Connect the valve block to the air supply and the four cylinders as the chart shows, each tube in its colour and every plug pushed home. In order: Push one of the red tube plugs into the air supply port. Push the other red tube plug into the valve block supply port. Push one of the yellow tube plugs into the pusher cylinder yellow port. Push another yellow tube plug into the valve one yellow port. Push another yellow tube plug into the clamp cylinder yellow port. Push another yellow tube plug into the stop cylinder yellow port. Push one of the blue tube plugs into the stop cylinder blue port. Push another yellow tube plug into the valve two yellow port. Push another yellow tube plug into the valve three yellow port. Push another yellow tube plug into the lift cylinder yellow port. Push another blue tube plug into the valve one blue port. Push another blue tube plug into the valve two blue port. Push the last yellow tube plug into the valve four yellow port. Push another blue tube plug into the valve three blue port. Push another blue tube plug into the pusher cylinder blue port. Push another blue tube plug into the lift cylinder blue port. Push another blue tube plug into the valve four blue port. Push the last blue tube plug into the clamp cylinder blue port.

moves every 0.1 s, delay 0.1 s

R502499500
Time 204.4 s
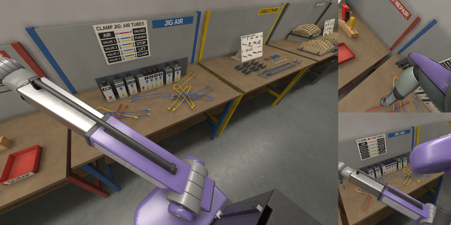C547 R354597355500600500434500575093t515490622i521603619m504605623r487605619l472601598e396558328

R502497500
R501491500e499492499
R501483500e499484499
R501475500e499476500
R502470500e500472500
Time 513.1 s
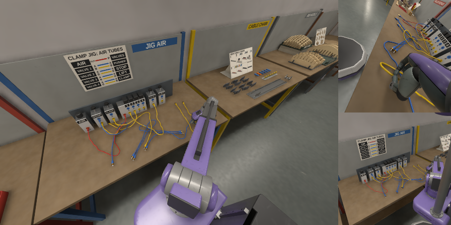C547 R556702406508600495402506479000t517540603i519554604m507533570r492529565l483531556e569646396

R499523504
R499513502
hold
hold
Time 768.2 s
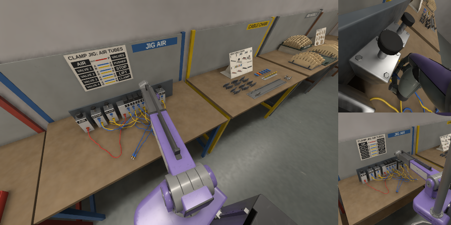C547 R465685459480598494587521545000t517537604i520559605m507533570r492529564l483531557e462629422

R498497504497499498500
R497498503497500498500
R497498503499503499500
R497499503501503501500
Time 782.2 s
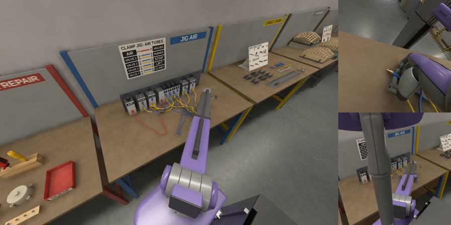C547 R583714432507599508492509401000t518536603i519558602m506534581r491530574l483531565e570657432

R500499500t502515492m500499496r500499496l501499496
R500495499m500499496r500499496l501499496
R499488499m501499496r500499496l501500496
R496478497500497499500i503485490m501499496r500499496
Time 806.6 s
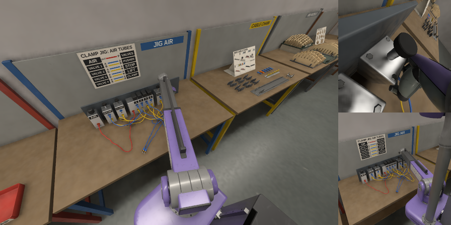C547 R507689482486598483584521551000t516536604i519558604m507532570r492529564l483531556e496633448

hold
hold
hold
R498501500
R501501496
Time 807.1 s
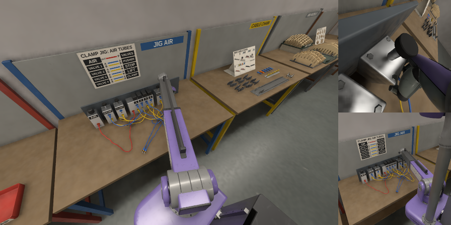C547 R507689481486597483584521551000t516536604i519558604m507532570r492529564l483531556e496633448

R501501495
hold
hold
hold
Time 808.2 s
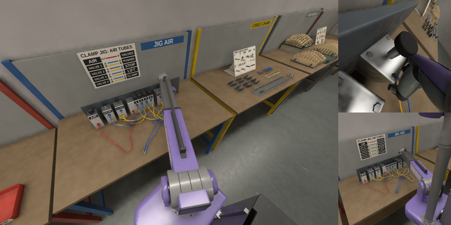C547 R507689480486597481583521551000t518536604i519559604m507532570r492529564l483531556e497633447

R502500497499499499500r500500499l500500499
Rt500499500r500500499l501500500
R501500498t499499500i500501500r501500500l501500500
Rt499496500i499504500
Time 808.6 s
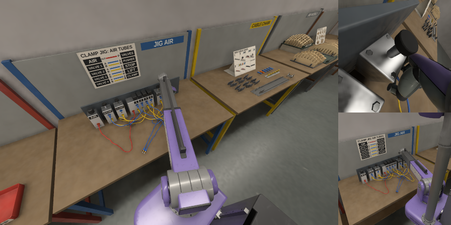C547 R508690479487597480583521552000t519534605i519560604m507532570r492529564l483531555e497633447

Rt498493499i498509501m500501507r500501506l500499505
Rt498490500i499509501m499501511r499501507l499500507
Rt499494501i499505501m499502509r499501505l499501511
Rt500499500m499503509r499502508l500501507
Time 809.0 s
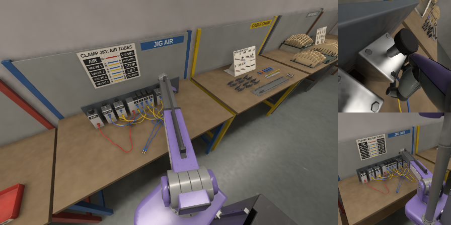C547 R508690479487597480583521552012t517525604i517569605m506533579r492530571l482530562e497633447

Rm500503507r500501503l500501505
Rm500501505r500501503
Rm500501503r500501503l500501502
R500495499m500501502l500501502
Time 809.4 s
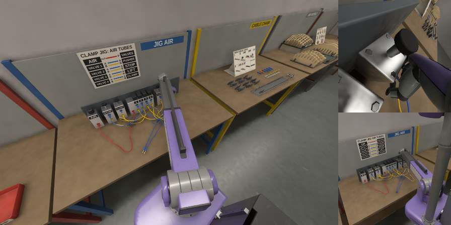C547 R508690479487597480583521552011t517526604i517569606m506535585r492531576l482531567e497633447

R501488498l500501502
R502480494l500501503
R503472485501499500500
R498469475501496500500
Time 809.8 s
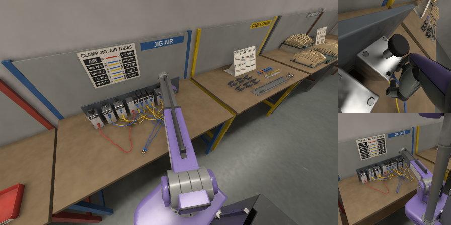C547 R508684477487597481583521552011t517527604i517569606m506536587r492532578l482532570e497628444

R486472465501490500500
R473479460501486500500l500500501
R465484457501483500500
R464487457501483500500
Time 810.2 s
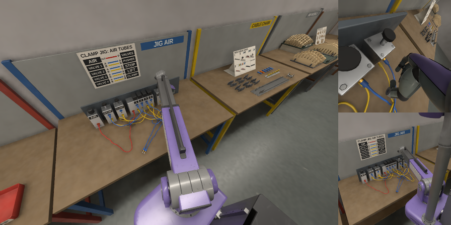C547 R500675464490598481574520565011t517527604i517569606m506536587r492532578l482532570e492621428

R463488458501482500500
R462490459501482500500
R462495459502482500500
R463501459502483501500
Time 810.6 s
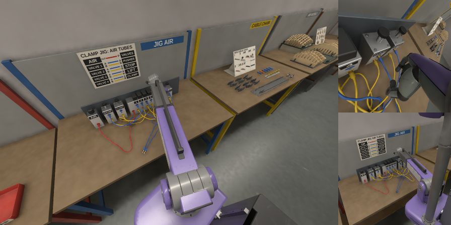C547 R486672448496598481557518580011t517527604i517569606m506536587r492532578l482532570e483618409

R465507458501483501500
R467511459501484501500
R472511464501485501500
R476510470501488501500
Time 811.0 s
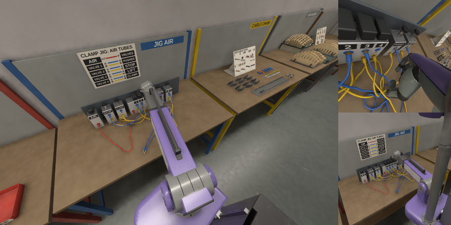C547 R474675434499599483539516591011t517527604i517569606m506536587r492532578l482532570e477621392

R482508477500491501500
R487506484500494501500
hold
hold
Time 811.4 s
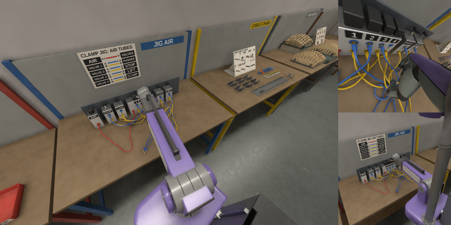C547 R469678427500599483530516594011t517527604i517569606m506536587r492532578l482532570e474624385

hold
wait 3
R500500500
hold
hold
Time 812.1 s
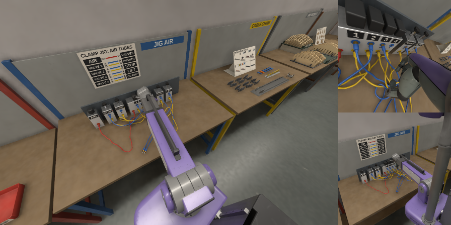C547 R468678427500599483530516594011t517527604i517569606m506536587r492532578l482532570e474624385

hold
B500499500
B499493500
B497484501
R502499500 B495473501
B493464500
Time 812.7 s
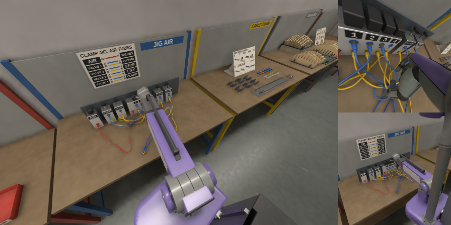C546 R464675427500599483529516594011t517527604i517569606m506536587r492532578l482532570e471621387

B491455500
B490448501
B489442501
B487436501
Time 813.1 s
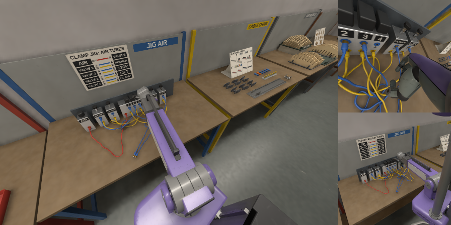C547 R467676430500599483530516594011t517527604i517569606m506536587r492532578l482532570e475621390

B486431501
B486428500
B486427500
B486427501
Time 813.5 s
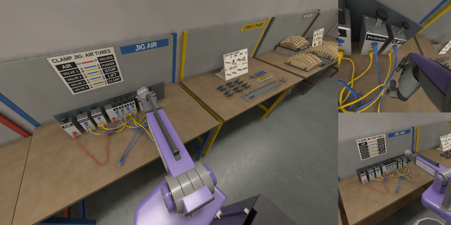C547 R471677430500599483530516594011t517527604i517569606m506536587r492532578l482532570e480623390

B486430501
B487433501
B488438500
B489443500
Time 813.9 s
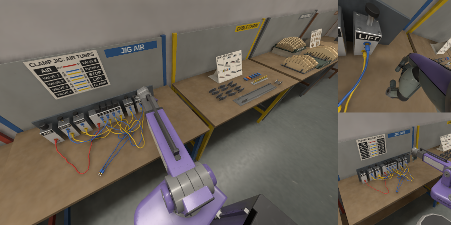C547 R468678429499599483530516594011t517527604i517569606m506536587r492532578l482532570e476624389

B490450501
B491459501
B493468500
B496477500
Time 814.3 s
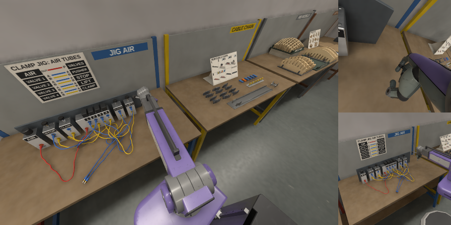C547 R468676429499599483530516594011t517527604i517569606m506536587r492532578l482532570e474621387

B498487500
hold
hold
hold
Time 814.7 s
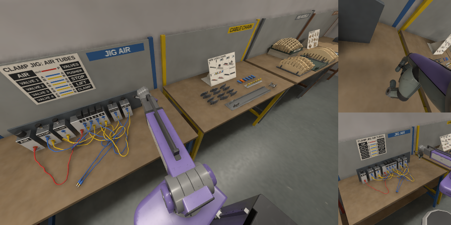C547 R462677422499599483530516594011t517527604i517569606m506536587r492532578l482532570e468622380

hold
hold
R494501490500497500500
R486503480501493500500
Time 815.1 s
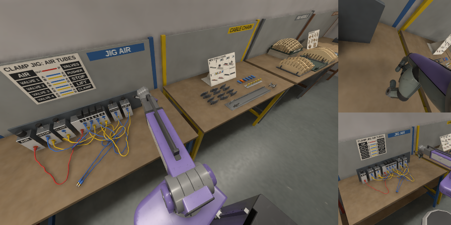C547 R465676424499599483530516594011t517527604i517569606m506536587r492532578l482532570e470622381

R477505468502488501500
R471506461502484501500
R465508455502482501500
R460508454501481501500
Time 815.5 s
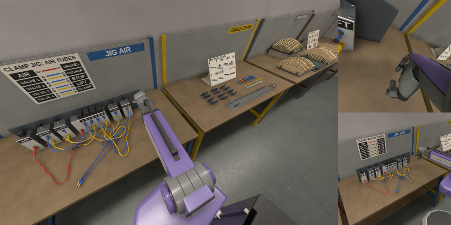C547 R456678412502599486515514598011t517527604i517569606m506536587r492532578l482532570e466624367

R455507457501481502500
R452506462501480502500
R450507464502480503500
R450508464501481503500
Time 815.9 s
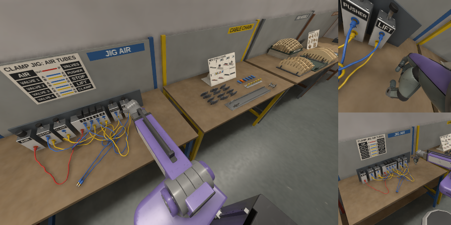C547 R439681397504599489490512599011t517527604i517569606m506536587r492532578l482532570e458627354

R451509462501481503500
R451510460501481502500
R453509458501481503500
R454509456500482503500
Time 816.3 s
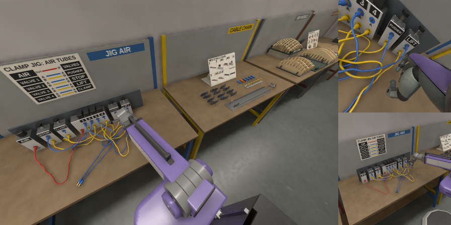C547 R421685383504600492466509594011t517527604i517569606m506536587r492532578l482532570e448630343

R457508455500482503500
R458508455500482503500
R461508453500482503500
R462509452500482503500
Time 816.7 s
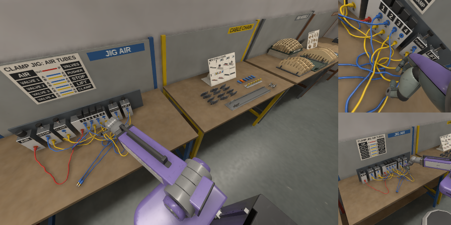C547 R404688366503600494445507583011t517527604i517569606m506536587r492532578l482532570e440633331

R463509451500482503500
R464508452500482503500
R466507451499482503500
R469506450499482503500
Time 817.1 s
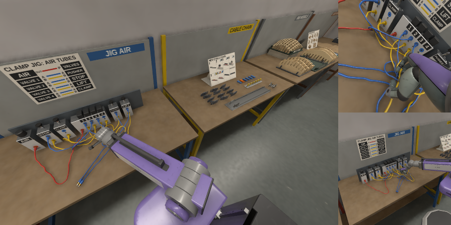C547 R391691348502600495427505568011t517527604i517569606m506536587r492532578l482532570e433636321

R470506447499481503500
R471507445499481503500
R475508442499481503500
R479508442498481503500
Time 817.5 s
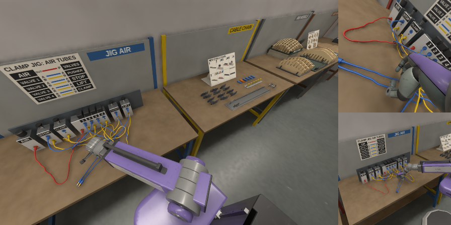C547 R379694328500600495413503549011t517527604i517569606m506536587r492532578l482532570e428639309

R483507447498482503500
R484505456498484502500
R486504468499488502500
R488503478499491501500
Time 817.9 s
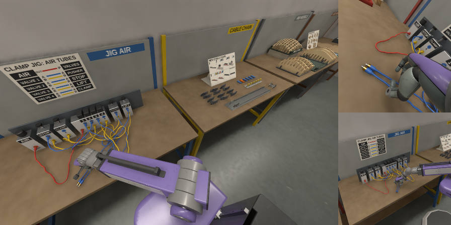C547 R372697309499600494404501529011t517527604i517569606m506536587r492532578l482532570e424642300

R493502488
hold
hold
hold
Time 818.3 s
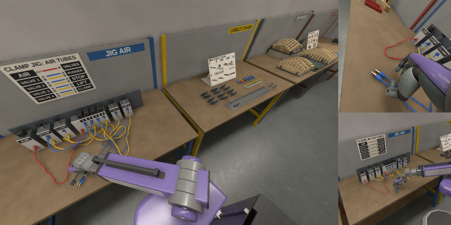C547 R370698305499600494403500523011t517527604i517569606m506536587r492532578l482532570e422642299

hold
hold
R501499501
R502499501
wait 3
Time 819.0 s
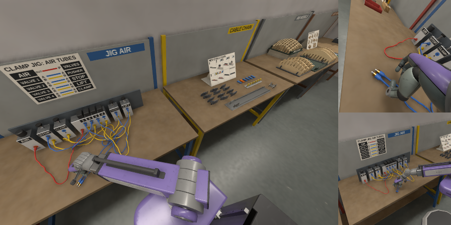C547 R370698305499600494403500523011t517527604i517569606m506536587r492532578l482532570e423642299

R501500499t500502500i500498499
R500503493500501500500i500497499
R499507486499503499500t500506498i501493497m500499497r500499497l501500498
R498510478499504498500t500502500i500498500m500500501r500499500l500500501
R498511474499505498500t501503499i501496499m500500499r500499498l500500499
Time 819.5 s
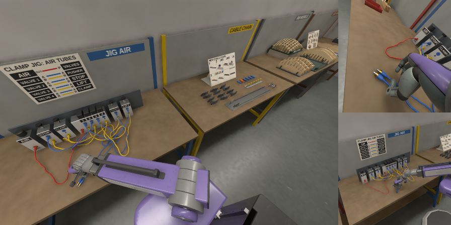C547 R370700302499600493403501526005t517530603i518565604m506536585r492531577l482532569e421644295

R498512472499505498500t500498501i500502501m500501502r500500501l500500502
R499513473499505498500t500499501
R499515479499504498500
R499516485
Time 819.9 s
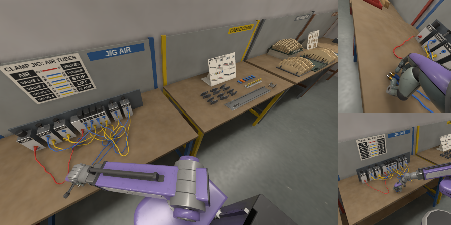C547 R369705292502600492405504532007t518530604i518566605m506537587r492531579l482532570e420648286

R499514492500501499500
R500511496
R501507499
hold
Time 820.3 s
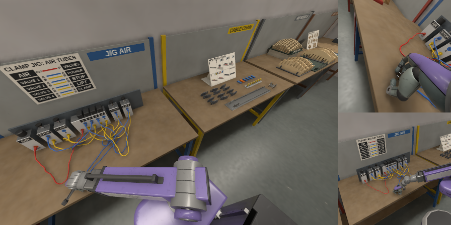C547 R368710289503600492406505533007t518530604i518566605m506537587r492531579l482532571e418651284

R502502503
R503501506i499500501
R504500507
R503500507i499501502
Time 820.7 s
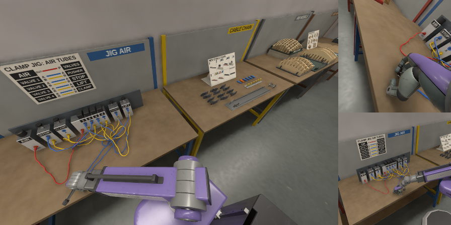C547 R368710290503600492406505533006t518530604i518565604m506537587r492531579l482532571e419651286

R500500506
R498500506
R497500507i499503503
R497501508i499504503
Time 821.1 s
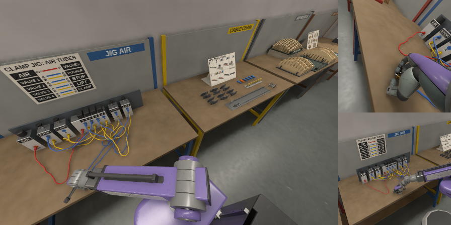C547 R368710291503600492406505533005t518530604i518564604m506537587r492531579l482532571e418651287

R498501509
R500501509i499505503
R502500510i498506503
R504500511i498507503
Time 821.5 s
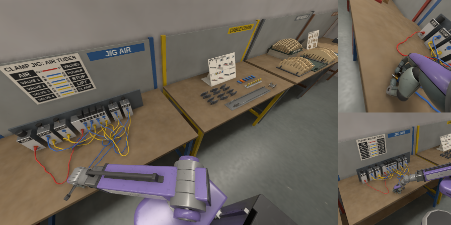C547 R367710294502600492406505533005t518530604i518563604m506537587r492531579l482532571e418651289

R505501511
R505501511
Ri498505502
R502500505
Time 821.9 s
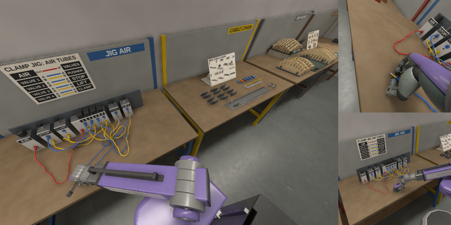C547 R369710297502600492406505533007t518530604i518566605m506537587r492531579l482532571e419651292

hold
hold
Ri499504502
hold
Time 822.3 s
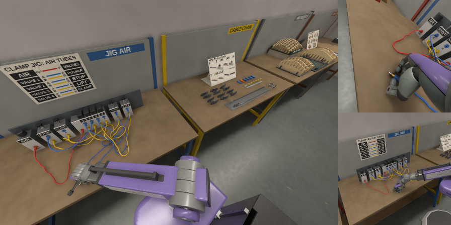C547 R369710298503600492406505533007t518530604i518567605m506537587r492531579l482532571e419651292

Ri499503502
R502501503t500504500i500498500
R503503507t500505499i501495499
R504504508t500504500
R503503506i501496500
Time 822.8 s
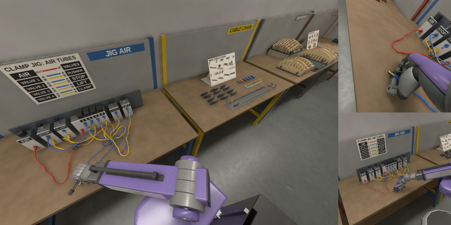C547 R369710299502600492406505533001t518534604i519562604m506537587r492531579l482532571e419652293

Rt500501500i500496500
Ri499501501
Rt500503497i500496498m500499498r500499498l501500499
Rt501509494i502491495m500498496r500499496l501499497
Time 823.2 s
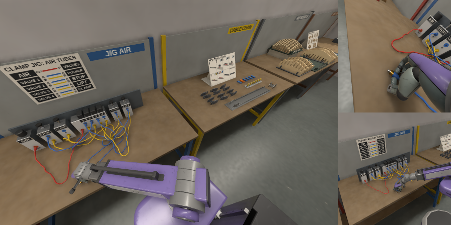C547 R370710300503600492406505533000t518534604i519560603m507536586r492531579l482532571e419652294

Rt502514491i503486491m500498496l502499496
Rt502513493i503487492m500498496r500499496l502499496
Rt502515492i503485491m500498496r500499496l502500496
Rm500498496r500499496l501499496
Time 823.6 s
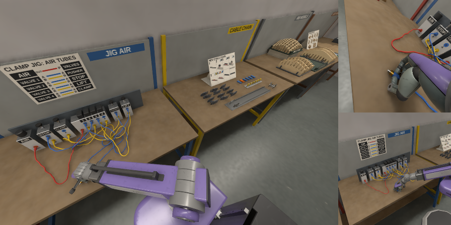C547 R370711300503600492406505533000t518536603i519558602m507534581r492530574l483531565e419652293

Rm500499496r500499496l501499496
Rm500499496r500499496l501499496
Rm500499496r500499496
Rm500499496r500499496l500500498
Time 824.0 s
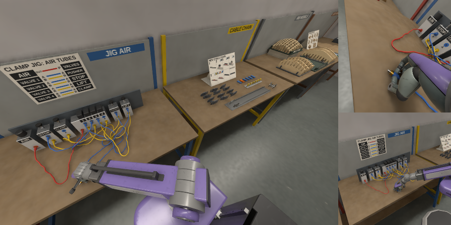C547 R370710300503600492406505533000t518537603i519559603m507533576r492529570l484530560e419652294

Rm500499496r500499496
hold
R501497501m500500496r500500496l500501499
R501490501
R501480503500502500500
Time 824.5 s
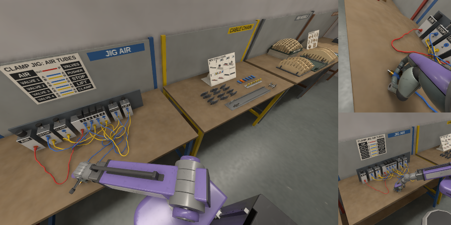C547 R370709300503600492406505533000t518536603i519559603m507532571r492528566l483530558e420651294

R503469506499505500500t500510494i502489493m500500498r500500497l500501499
R505461515498512499500t500505497i502493496
R507455525497519498500
R508453533497525497500t501506496i500491495r499501498l501500500
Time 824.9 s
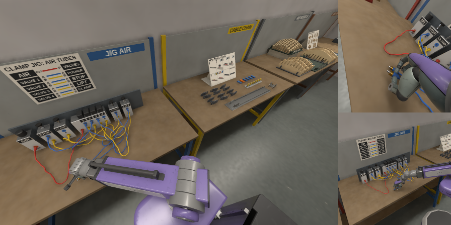C547 R371696305503599489411507545000t517536604i521559604m507532569r492528564l483531556e421640295

R509452536496528497500t501508495i500490494
R509457535496528497500t501510494i501488492
R510465535496528497500t501512493i503487491
R510477535496528498500t502513492i503485490r500500499
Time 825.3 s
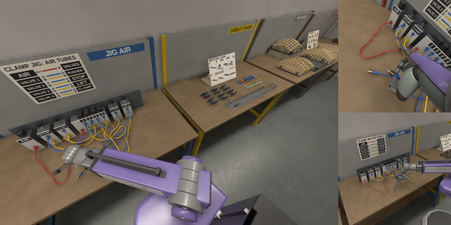C547 R374680317501599483433513573000t517537604i522558603m507532569r492529564l483531556e419626301

R510489535495529498500t502515491i500485489
R510497536495529499500t503515491i502485490
R510501535495528499500
R510501535496528500500
